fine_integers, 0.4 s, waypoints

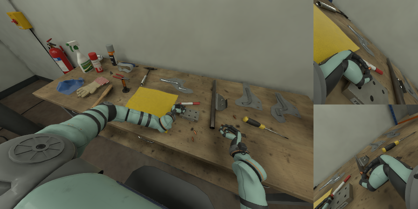R 454 -163 239, 63 75 -20, 75 -65 -11, 0, tips 14 30 91, 16 45 92, 6 36 60. L 553 31 189, 58 -80 -11, -78 -59 21, 0, tips 15 -30 91, 16 -45 92, 6 -37 59. Base. Head 22 46. Camera 90 31 707, 61 26 -75, 37 -93 -2
45446,-16343,23897,-19071,-7691,-14785,0,1440,2998,9053,1568,4527,9155,559,3627,6042,55295,3118,18882,17904,-6838,14369,0,1462,-3000,9093,1596,-4468,9168,571,-3697,5898,0,0,0,3814,8024

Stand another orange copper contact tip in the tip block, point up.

45457,-16451,23911,-19067,-7684,-14784,0,1434,3080,9028,1572,4434,9113,549,3645,5933,55173,2887,18842,17840,-6748,14403,16,1483,-3175,8984,1606,-4390,9132,548,-3704,6024,-5,-48,-1,3809,8025
